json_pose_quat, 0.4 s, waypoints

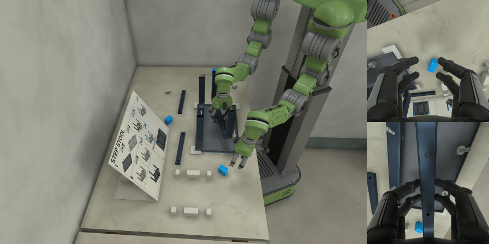R 424 68 947, 0 0 -100, -98 20 0, 25, tips 18 -21 146, 18 20 146, -18 20 147, -18 -21 146. L 472 329 951, 13 -12 -98, 67 74 0, 37, tips 18 27 146, 18 -27 146, -18 -27 146, -18 27 146. Base. Camera 892 895 1874, -22 -67 -71, -94 35 -4
{"right": {"position": [0.424, 0.068, 0.947], "rotation": [0.000, -0.633, 0.774, -0.001], "gripper": 0.025, "thumb": [0.018, -0.021, 0.146], "index": [0.018, 0.020, 0.146], "middle": [-0.018, 0.020, 0.147], "ring": [-0.018, -0.021, 0.146]}, "left": {"position": [0.472, 0.329, 0.951], "rotation": [0.083, 0.358, 0.929, -0.034], "gripper": 0.037, "thumb": [0.018, 0.027, 0.146], "index": [0.018, -0.027, 0.146], "middle": [-0.018, -0.027, 0.146], "ring": [-0.018, 0.027, 0.146]}, "base": [0.000, 0.000, 0.000]}

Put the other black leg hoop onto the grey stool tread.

{"right": {"position": [0.380, 0.057, 0.942], "rotation": [-0.003, -0.544, 0.839, -0.002], "gripper": 0.010, "thumb": [0.018, 0.008, 0.132], "index": [0.018, -0.017, 0.125], "middle": [-0.018, -0.018, 0.124], "ring": [-0.018, 0.017, 0.125]}, "left": {"position": [0.472, 0.328, 0.952], "rotation": [0.084, 0.358, 0.929, -0.033], "gripper": 0.038, "ring": [-0.018, 0.026, 0.146]}}
